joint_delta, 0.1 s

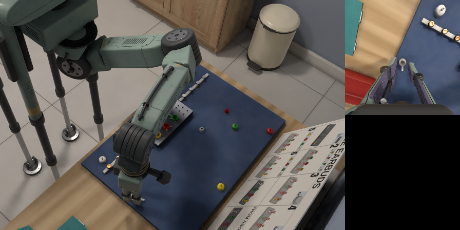R joints -25 115 78 95 -117 -99 82, 655 -225 55, 0 1 -100, -39 92 1, 26. Torso joints 604. Base. Camera 932 -541 1006, -30 49 -82, 78 62 8

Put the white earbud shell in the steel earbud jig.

R492496496512505508501500
